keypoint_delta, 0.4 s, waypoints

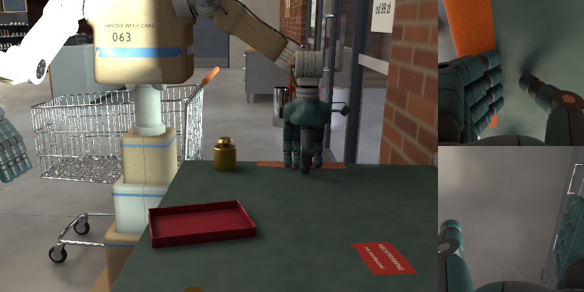R -578 323 963, 0 100 0, 100 0 -9, 156, tips 0 -96 181, 43 93 184, 14 93 184, -14 93 184, -43 93 184. L 234 372 1122, -1 100 -4, -9 -4 -100, 25, tips 0 27 180, 43 -24 184, 14 -24 184, -14 -24 184, -43 -24 184. Camera 401, 0 28 96, 100 1 0

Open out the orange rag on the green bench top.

R500501499500499500500499500 L491502432499501496500501504t500501500i500500501m500499501r500499501l500501500
